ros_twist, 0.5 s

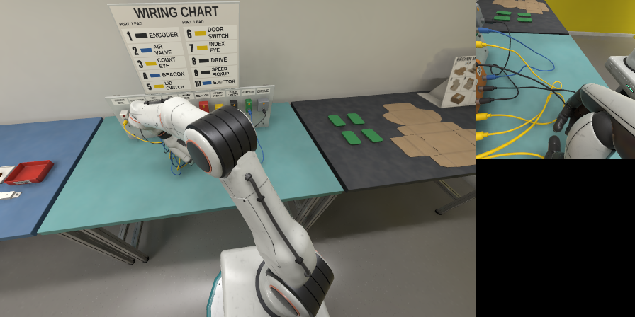R 603 260 907, 42 -3 -91, -51 -83 -22, 0, tips 25 51 155, 26 82 156, 9 62 105, -14 57 94, -30 55 85. Base. Head -8 49. Camera 19 147 1503, 65 -9 -75, -14 -99 0

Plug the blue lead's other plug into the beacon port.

twist: {linear: {x: 0.064, y: 0.049, z: -0.059}, angular: {x: 0.02, y: -0.01, z: 0.05}}
gripper: {position: 0.000}
thumb: {thumb_x: -0.001, thumb_y: -0.001, thumb_z: 0.002}
index: {index_x: 0.000, index_y: 0.002, index_z: 0.002}
middle: {middle_x: 0.000, middle_y: -0.002, middle_z: 0.002}
ring: {ring_x: 0.000, ring_y: 0.001, ring_z: 0.001}
little: {little_x: 0.000, little_y: 0.001, little_z: 0.002}
cmd_vel: {linear: {x: 0.000, y: 0.000}, angular: {z: 0.000}}
head: {pan: 0.00, tilt: 0.00}
